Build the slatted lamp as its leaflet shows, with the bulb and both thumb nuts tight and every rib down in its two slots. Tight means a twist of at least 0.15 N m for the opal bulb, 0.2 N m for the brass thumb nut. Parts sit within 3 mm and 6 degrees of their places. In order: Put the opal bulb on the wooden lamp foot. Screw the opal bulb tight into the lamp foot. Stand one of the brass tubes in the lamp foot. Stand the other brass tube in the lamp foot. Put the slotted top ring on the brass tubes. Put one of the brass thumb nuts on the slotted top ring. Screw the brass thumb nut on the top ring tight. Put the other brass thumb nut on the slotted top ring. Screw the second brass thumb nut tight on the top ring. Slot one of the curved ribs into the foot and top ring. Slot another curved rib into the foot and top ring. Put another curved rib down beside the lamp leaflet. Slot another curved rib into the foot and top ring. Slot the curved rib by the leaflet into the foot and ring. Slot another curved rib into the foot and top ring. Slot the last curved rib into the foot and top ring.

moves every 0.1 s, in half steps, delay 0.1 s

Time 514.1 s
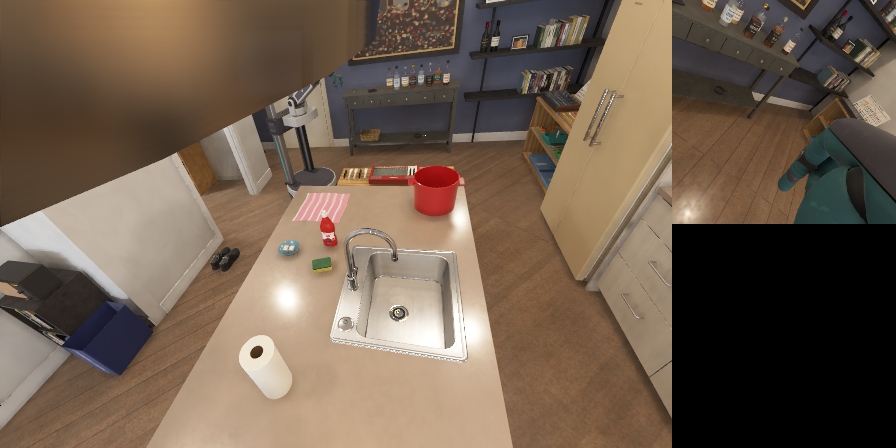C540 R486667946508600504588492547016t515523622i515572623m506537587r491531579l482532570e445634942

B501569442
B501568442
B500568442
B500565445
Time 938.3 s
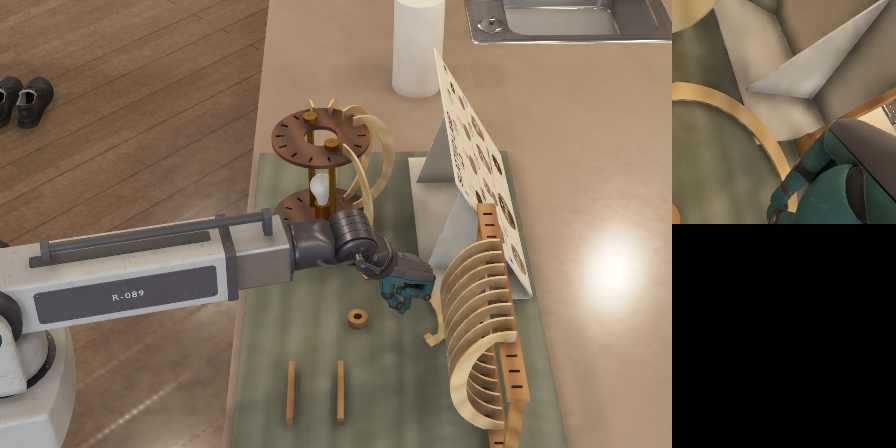C540 R522810558505599488580503560000t515543619i517554620m507532570r492529564l483531557e476759538

Rt500500502i500499500
Ri500498499
Ri500499500
Rt500505498i500497499m500500501r500500499l501501500
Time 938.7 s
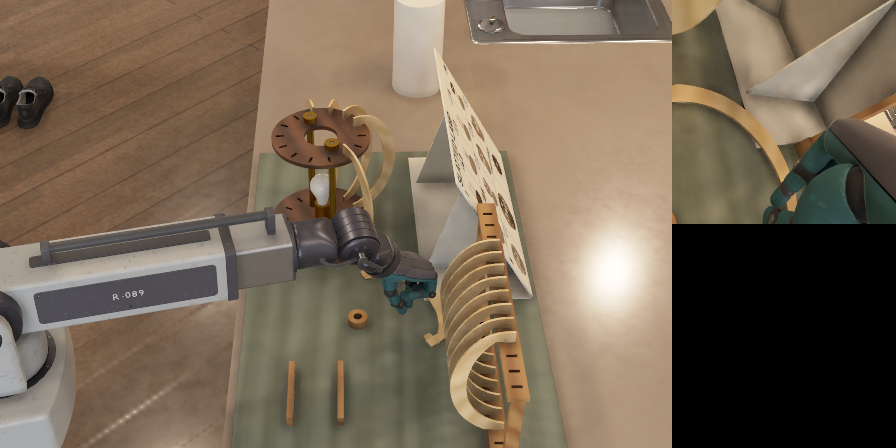C540 R524810560506599488577503564000t515540622i517553620m507536586r491531578l482532570e478759539

Rt500502499i500501500m500501502
Rt499488502i499516503m499505510
Rt499472504i502535503m497527531
Rt498460501i505542500m497554536l500500501
Rt501465499m501556526
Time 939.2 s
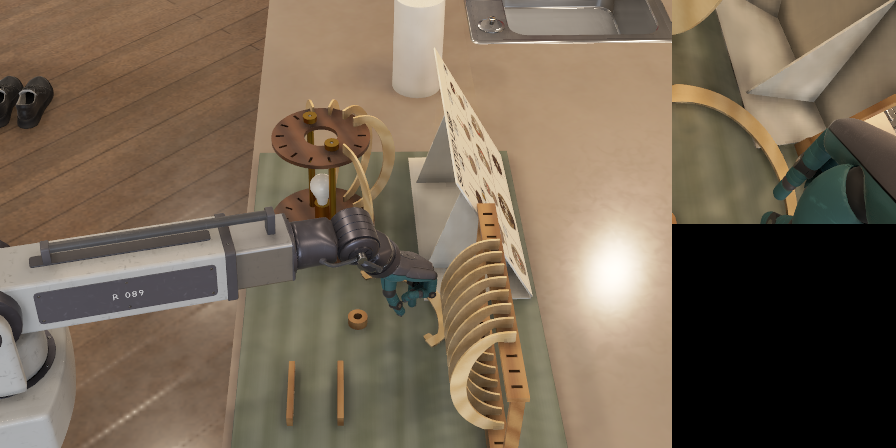C540 R524810560506599488577503564025t515523626i517576624m505550607r491531578l482532570e478759539

Rt501476497i505515498m502539509
Rt501486497i503510497m502520499
Rm501511499
Rt500497499i501499500m501502499
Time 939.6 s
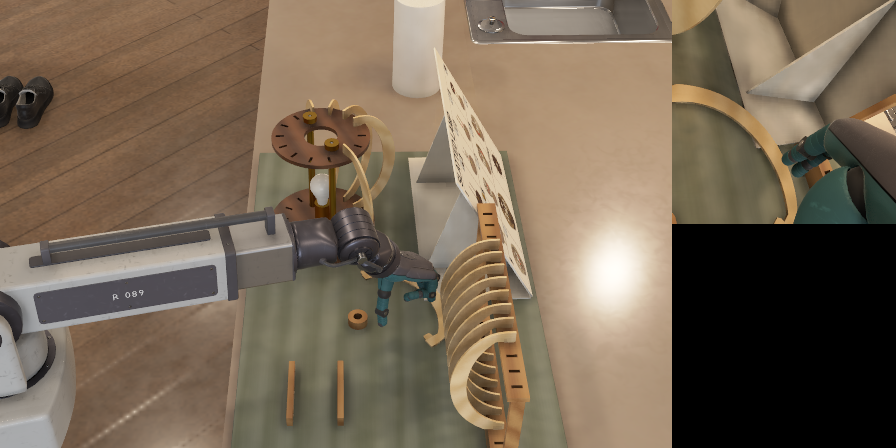C540 R524810560506599488577503564093t515491622i523602620m506602623r491531578l482532570e478759539

R499498498499500498500t500503500i500493502m500495500
R494494499495500496500t500507500i500490503m500490500
R486482498490502493500t500510500m500489500
R478470496485506489500t499511500i500493502m500489500
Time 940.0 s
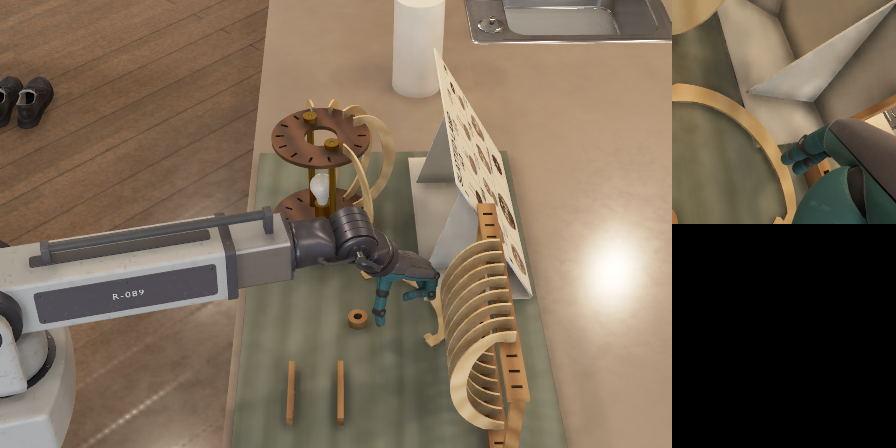C540 R523809560509598484578503563082t516497622i524594622m506594623r491531578l482532570e475757540

R476456487482514486500t499511500i500492501m500489500
R479446478482522486500t500511500i500490501m500489500
R486444470488528486500t500509500i500489500m500489500
R493448466496534488500t500508500i500489500m500489500
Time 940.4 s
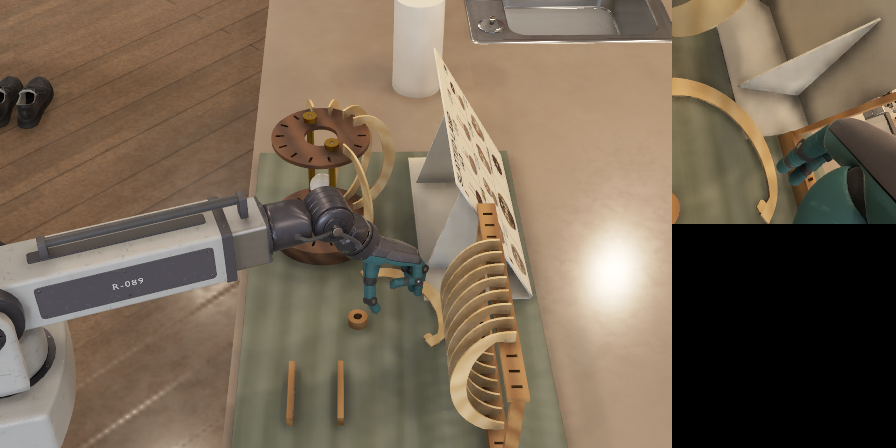C540 R518800556515595473584502554060t515508622i524584623m506582623r491531578l482532570e465750544

R502454462503536490500t500506500i500491500m500489500
R508458463507536493500t500507500i500491500m500489500
R512462462508536494500t500507500i500490500m500489500
R515464462510536493500t500508500i500489500m500494500
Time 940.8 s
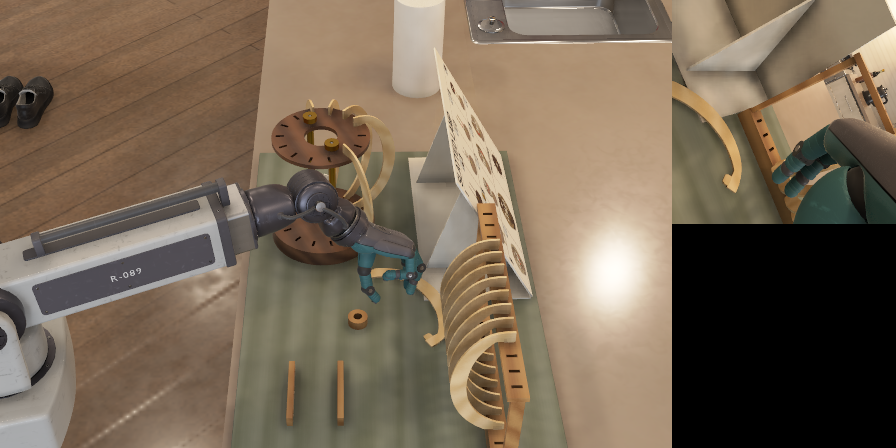C540 R518790549514595472595495530038t515517622i524572623m506568623r491531578l482532570e463744543

R515466462510536493500t500508500i500493500m500494500
R515468465513534494500t500509499i500493499
R515470465513534494500t500510499
R516470464513534494500t500505500m500498500
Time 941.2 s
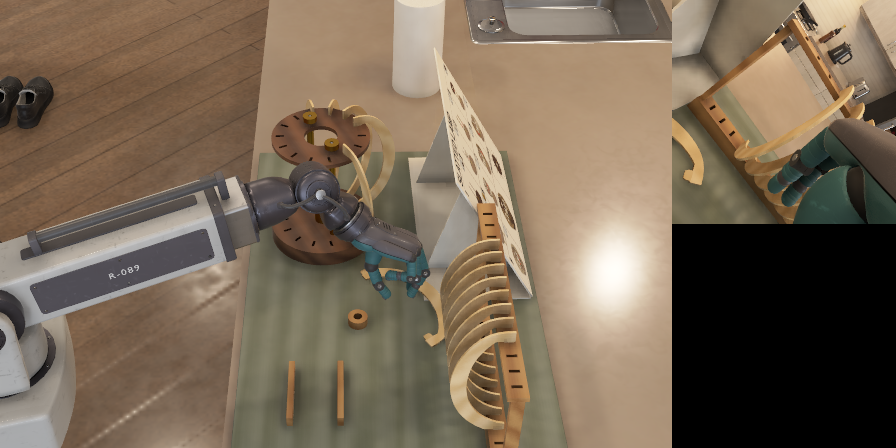C540 R521783542512597477599489504020t515527622i524562623m506561623r491531578l482532570e464740540

R516470464514534492500t500504500
R516470464514534492500t500504500
R516472464515534494500t500502499i500502500m500499499
R519474464515534494500t500506498i500499500m500497498r500500498l501500499
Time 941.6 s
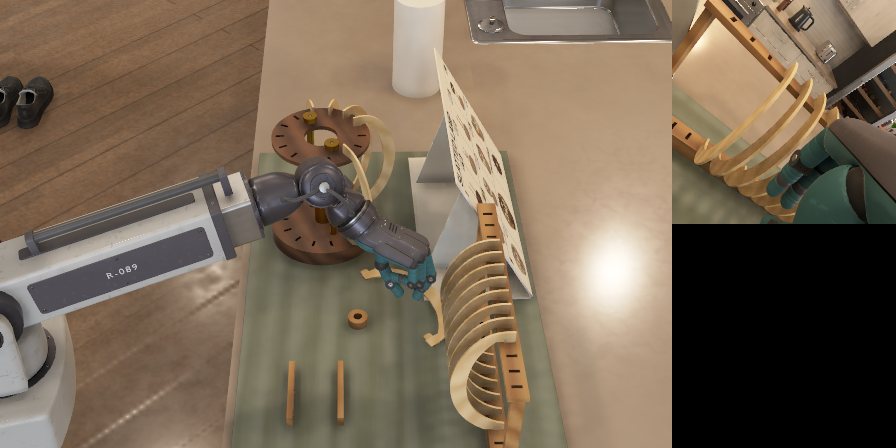C540 R524776534512598486596485475012t515533622i524560622m506560623r491531578l482532570e467735537

R517476466514534492500t500502500i500502500m500501500r500501500l500500501
R516476467513534491500t500500501i500503500m500501500r500501500
R514476468514534492500t500503499i500501500m500499500r500500499l501500500
R517476468514534492500t501508497i499497499m500495498r500499496l501499497
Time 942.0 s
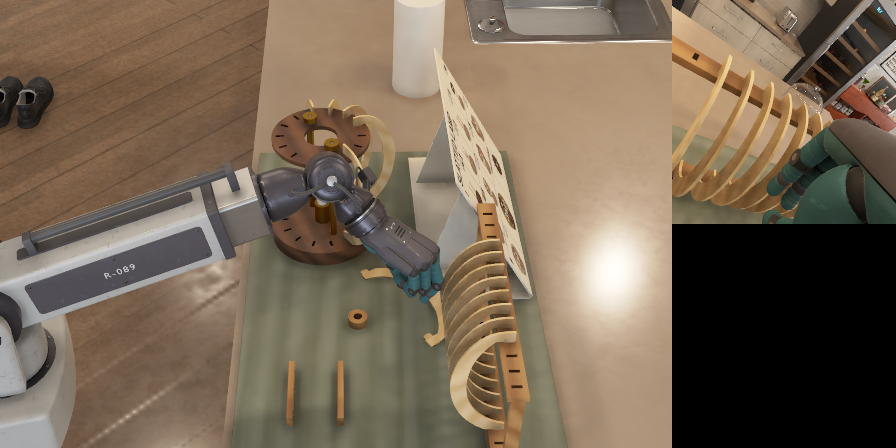C540 R527771527515599493586483451011t515535622i524563622m506559622r491532578l482532571e470731535

R518476467515534490500t501510496i499495499m500494498l502499496
R518478467515532490500r500499496l502499496
R518478467515532490500i500498500r500499496l502500496
R518478467513534491500r500499496l502500496
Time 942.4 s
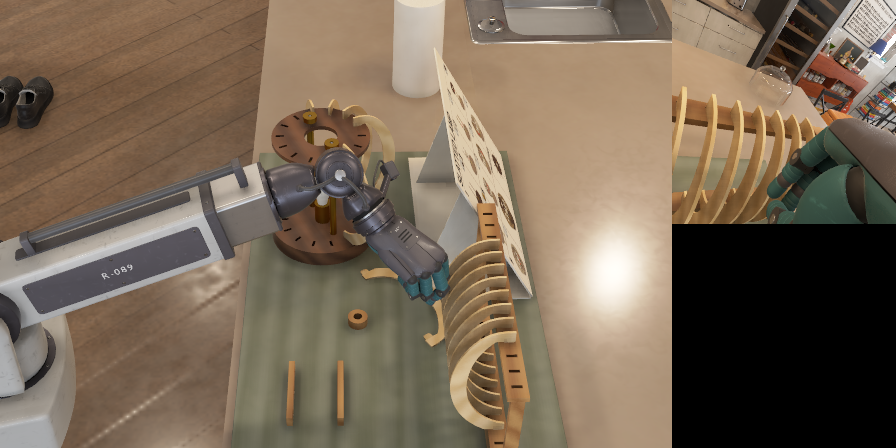C540 R530766521521598499572484433000t516544618i523558621m506554621r492531574l483531566e474728532

R518478467513534491500t499491504i501507501m500506502r500499500l501500499
R520480469513534491500i501504501r500501505l499502507
R521482468514532488500m500506502r500501503l499501505
R521482468514532488500i500496500m500502501r500501503l499501504
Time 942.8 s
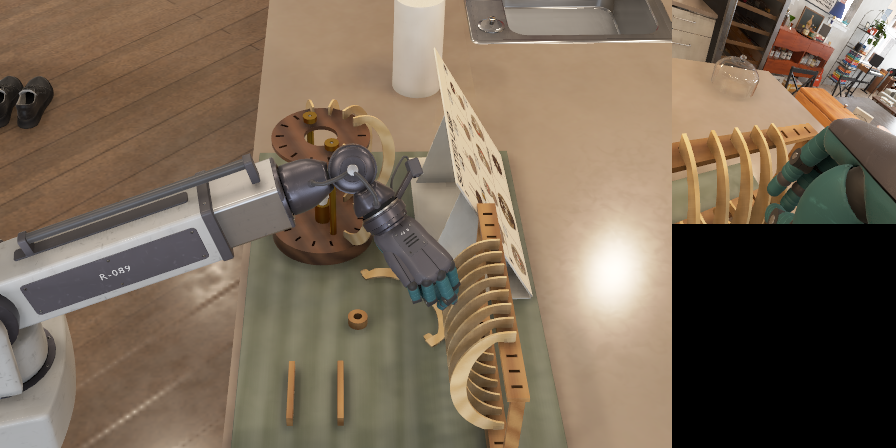C540 R534762515528596503552488416009t515537621i524562623m506559622r492530576l483531567e480724530

R520482466512534489500i500498500l500501502
R521482468512534489500
R523486467511534487500l500501502
R522490465511534487500
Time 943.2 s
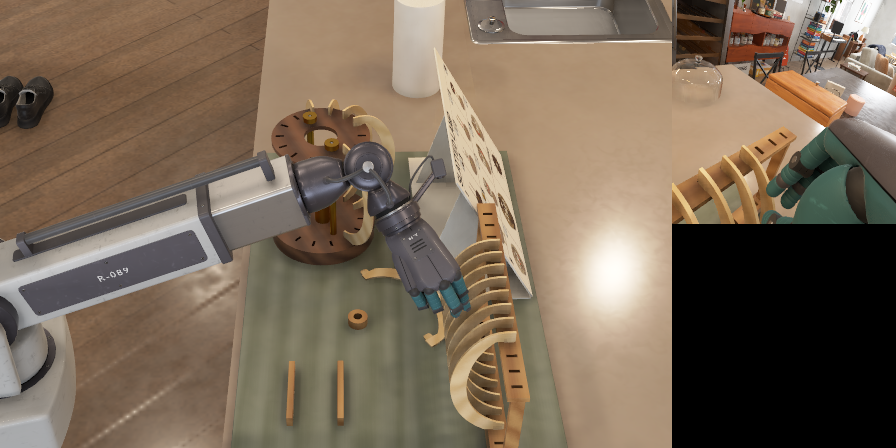C540 R538757508538593504529493405010t515535622i524560622m506560623r492531578l482532569e486721527

R525496465511534487500
R530502466510532486500
R533514474507526490500
R531526485505516494500
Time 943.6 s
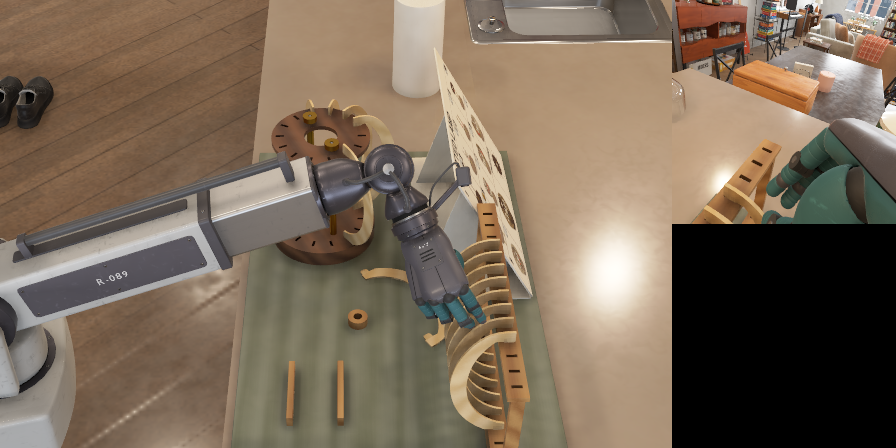C540 R544757501547588501505498400010t515535622i524560622m506560623r492531578l482532570e493722525

R524528495
R514524500
R507512500
R504504499500500500500
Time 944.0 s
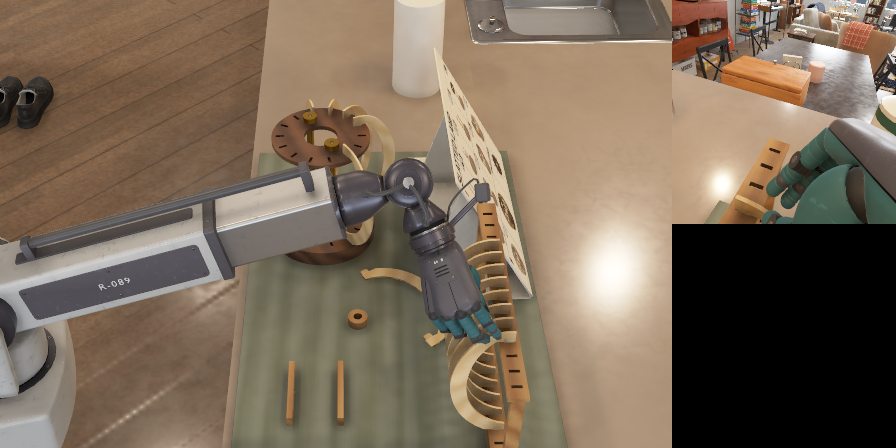C540 R548762499549587500501500400010t515535622i524560622m506560623r492531578l482532570e497726524

R502502499
hold
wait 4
R501500502
hold
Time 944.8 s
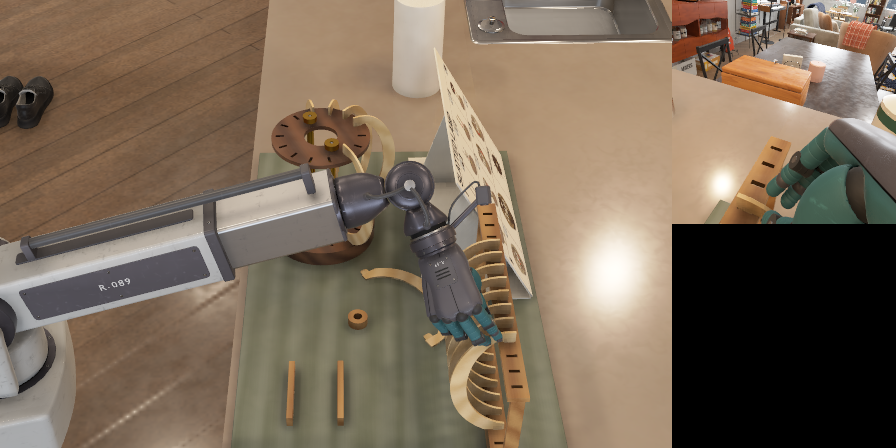C540 R548762499549587500501500400010t515535622i524560622m506560623r492531578l482532570e497726524

hold
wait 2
R504502499500502500500
R506506498
R507510500
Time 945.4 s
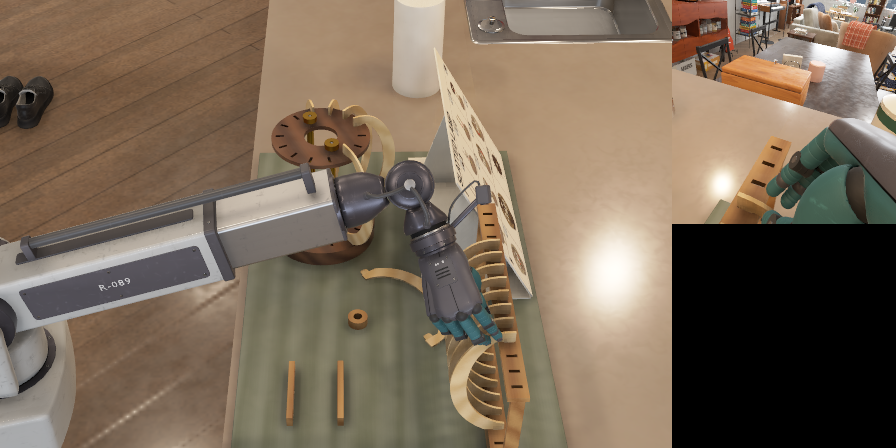C540 R549763500549587500500500400010t515535622i524560622m506560623r492531578l482532570e497726525

R507512500
R507512500
R506510501
R506506501
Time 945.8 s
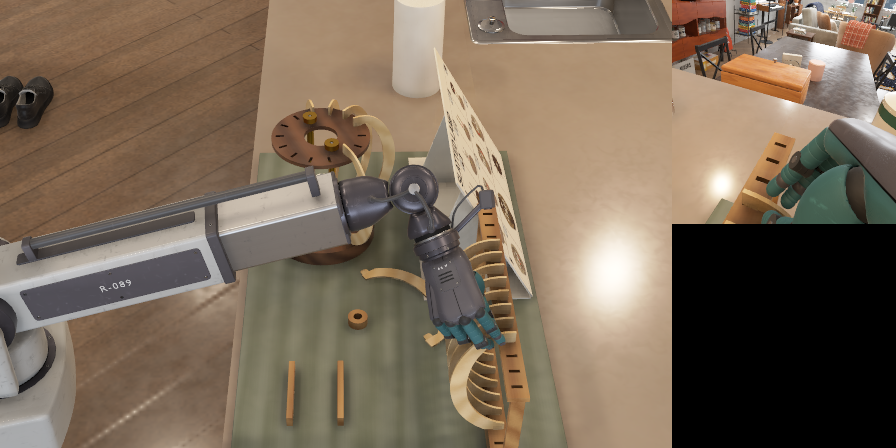C540 R550765500549587500500500400010t515535622i524560622m506560623r492531578l482532570e498728525

R504504502
R503502500
hold
hold
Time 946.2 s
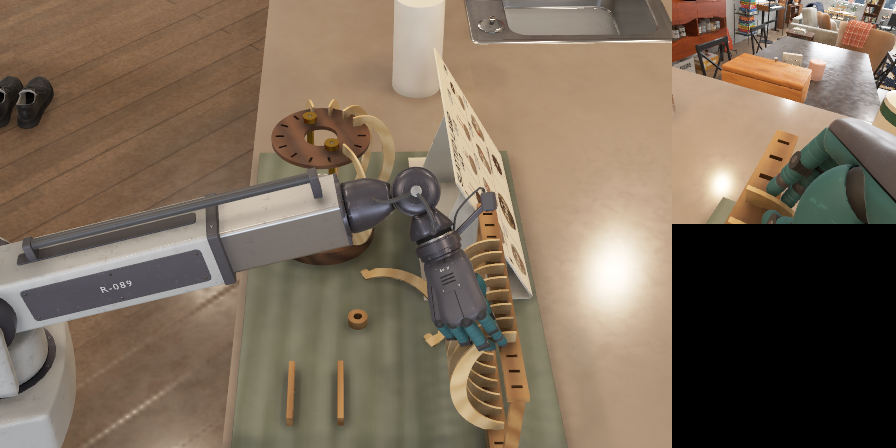C540 R550766500549587500500500400009t515535622i524560622m506560623r492531578l482532570e499729525

Rt500502500i500498499m500497500
Rt500503499m500498499
Rt501508497i499496499m500496498r500499497l501499498
Rt501511496i499495499m500496498r500499496l501499496
Rr500499496
